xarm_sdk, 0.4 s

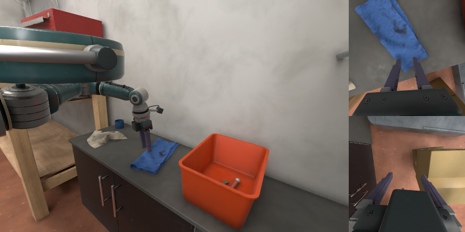R 294 23 117, 0 0 -100, 0 -100 0, 80. L 80 535 87, 2 14 -99, 96 -26 -2, 31. Camera 508 107 433, -53 79 -31, 82 57 5
right.set_servo_cartesian([294.1, 23.4, 117.3, -180.0, 0.0, 0.0])
right.set_gripper_position(850)
left.set_servo_cartesian([80.3, 535.4, 87.4, -178.8, -8.3, 74.6])
left.set_gripper_position(334)

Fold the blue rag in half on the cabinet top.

right.set_servo_cartesian([294.0, 23.4, 117.2, -180.0, 0.0, 0.0])
left.set_servo_cartesian([44.4, 545.0, 112.9, -178.9, -12.1, 91.4])
